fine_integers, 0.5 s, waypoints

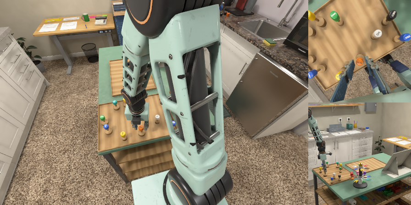R 358 89 84, 10 -3 -99, -31 -95 0, 40. Base. Head -15 50. Camera -5 115 703, 62 -17 -77, -26 -97 0
35841,8904,8414,30824,-4857,1552,3963,0,0,0,-2614,8720

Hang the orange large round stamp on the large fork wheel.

35801,8896,8453,30809,-5006,1564,2063,1,18,0,-2455,8618
